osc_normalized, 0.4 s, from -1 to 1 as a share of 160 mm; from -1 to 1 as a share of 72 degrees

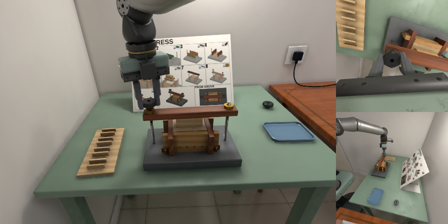R 426 437 931, -1 -1 -100, 34 -94 1, 35. Base. Camera -19 381 1156, 87 2 -50, -1 -100 -6

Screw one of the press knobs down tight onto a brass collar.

[0.000, 0.000, 0.000, 0.000, 0.000, -0.160, 0.44, 0.000, 0.000, 0.000]
